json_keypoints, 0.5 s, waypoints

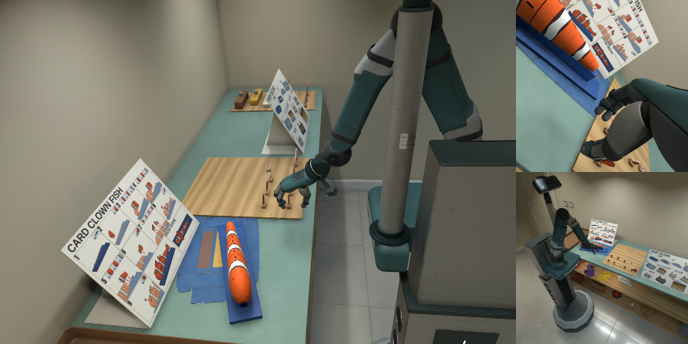R 178 412 949, 24 6 -97, 1 100 7, 45, tips 15 16 125, 24 77 126, 7 77 126. Base. Camera -743 321 1637, 84 17 -52, 15 -98 -9
{"arm": {"points": [149.5, 404.3, 1065.4, 177.8, 379.2, 947.0, 178.3, 444.3, 951.3], "thumb": [15.2, 16.4, 124.9], "index": [24.1, 76.7, 125.7], "middle": [6.7, 76.6, 125.6]}, "base": [0.0, 0.0, 0.000]}

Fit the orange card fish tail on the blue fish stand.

{"arm": {"points": [150.7, 404.8, 1065.1, 178.9, 379.7, 946.7, 179.5, 444.7, 950.9], "thumb": [15.2, 16.6, 124.9], "middle": [6.7, 76.5, 125.6]}, "base": [75.6, 0.1, -0.003]}
